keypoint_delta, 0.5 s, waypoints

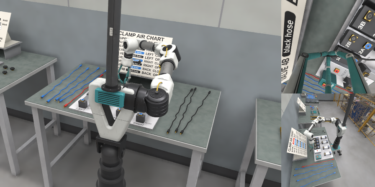R -74 878 1737, -12 99 9, -41 4 -91, 1, tips 0 -7 199, 5 3 199, -7 5 199. Base. Camera 1803, 2 48 87, 100 -5 0

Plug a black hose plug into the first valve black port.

R513502484519500507526503514t500501500i500501500m501498500
